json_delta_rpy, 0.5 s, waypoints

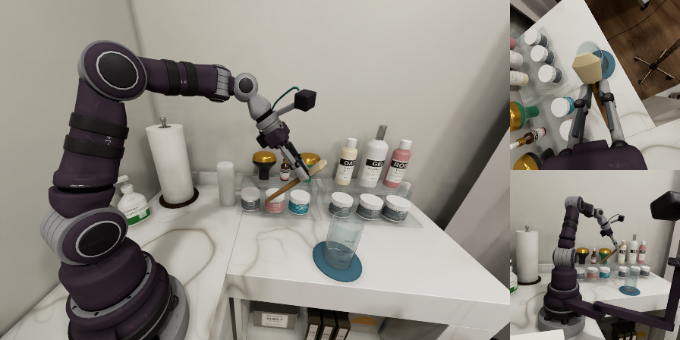R 336 -69 258, 41 -44 -80, -85 -51 -15, 11. Camera 57 -268 418, 56 71 -44, 78 -62 0

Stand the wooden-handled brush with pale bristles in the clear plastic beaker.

{"arm": {"position": {"x": 106.6, "y": -93.4, "z": 24.6}, "rotation": {"roll": -28.4, "pitch": -7.3, "yaw": 19.0}, "grip": 0.00}}
